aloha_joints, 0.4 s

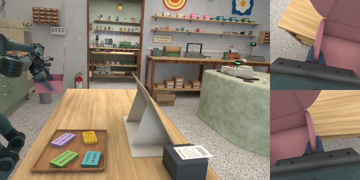R joints 75 42 -90 132 41 -90 91, 419 -119 917, 56 0 -83, -1 -100 -1, 9. L joints 80 41 -96 132 43 -88 93, 416 116 918, 55 0 -84, -1 -100 0, 9. Torso joints 386. Base. Camera 523 -1438 1244, 31 92 -24, 95 -31 5
[1.402, 0.712, -1.667, 2.304, 0.759, -1.532, 1.630, 0.08, 1.303, 0.727, -1.576, 2.305, 0.708, -1.569, 1.588, 0.08, 0.386, 0.000, 0.000, 0.000]

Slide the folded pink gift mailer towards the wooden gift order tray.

[1.402, 0.718, -1.666, 2.300, 0.766, -1.517, 1.612, 0.04, 1.300, 0.733, -1.578, 2.302, 0.704, -1.567, 1.589, 0.00, 0.386, 0.004, -0.009, -0.006]
